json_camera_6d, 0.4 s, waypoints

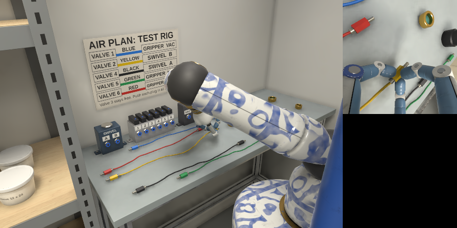R 181 66 1014, 51 58 63, 82 -11 -57, 11, tips 0 -15 133, 9 5 131, -12 8 133. Base. Camera 532, -5 -91 -41
{"arm": {"position": [0.181, 0.066, 1.014], "rotation": [0.264, -0.807, 0.529, 0.817, -0.105, -0.568], "gripper": 0.011, "thumb": [0.000, -0.015, 0.133], "index": [0.009, 0.005, 0.131], "middle": [-0.012, 0.008, 0.133]}, "base": [0.000, 0.000, 0.000]}

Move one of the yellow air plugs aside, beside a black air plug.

{"arm": {"position": [0.203, 0.102, 0.970], "rotation": [0.148, -0.814, 0.561, 0.873, -0.159, -0.461], "gripper": 0.000, "thumb": [0.000, -0.012, 0.131], "index": [0.008, 0.004, 0.131], "middle": [-0.010, 0.004, 0.130]}, "base": [0.000, 0.000, 0.000]}
